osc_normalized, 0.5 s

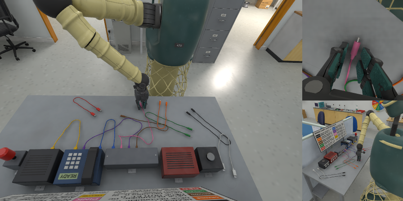R 440 -238 841, -1 -1 -100, -28 96 0, 29. Base. Camera 1024 -234 1593, -64 7 -77, 3 100 6

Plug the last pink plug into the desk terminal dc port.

[-0.003, 0.003, -0.012, 0.006, -0.008, -0.014, 0.48, 0.000, 0.000, 0.000]
